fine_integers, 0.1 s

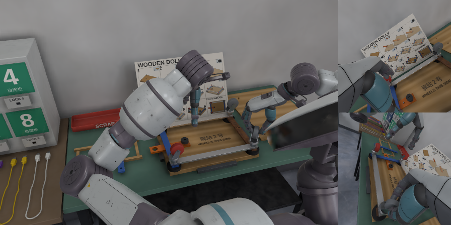R 620 -163 126, 0 0 -100, 59 81 0, 17, tips 22 37 153, 30 75 154, 6 75 155. L 688 86 212, 0 0 -100, -100 0 0, 119, tips 21 14 152, 30 -130 154, 6 -130 154. Base. Camera -89 341 771, 80 -19 -57, -25 -97 -3
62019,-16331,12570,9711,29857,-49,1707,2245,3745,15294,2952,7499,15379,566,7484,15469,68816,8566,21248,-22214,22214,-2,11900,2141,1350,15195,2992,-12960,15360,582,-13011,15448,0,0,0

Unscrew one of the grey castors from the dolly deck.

62213,-16205,12570,7345,30555,82,232,2250,6437,14391,2921,5959,14804,623,6543,15096,68829,8558,21248,-22215,22215,1,11900,2141,1350,15194,2992,-12960,15360,582,-13011,15448,7,-18,0
